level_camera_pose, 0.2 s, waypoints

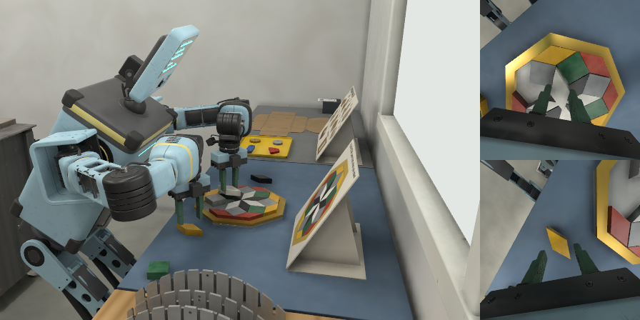R -137 562 1142, 0 100 0, 79 0 61, 52. L -31 548 1345, 0 100 0, 83 0 55, 33. Base. Camera 1464, 0 32 95, 100 -1 0
R466641535500600500579500561052 L492637586500600500583500555033 B500500500

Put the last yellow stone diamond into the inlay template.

L493637586500600500583500555000
